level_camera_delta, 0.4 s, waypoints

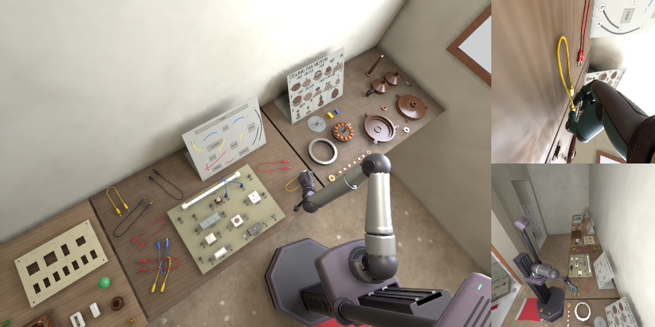R 467 1300 501, 65 59 48, -60 0 80, 2, tips 17 34 106, 18 57 108, 7 44 67, -10 42 60, -21 40 54. Base. Camera 1323, 8 91 40, 100 -9 0

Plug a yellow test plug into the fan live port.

R500496501500500500498t501504498i501496498m500500500r500500500l500500500
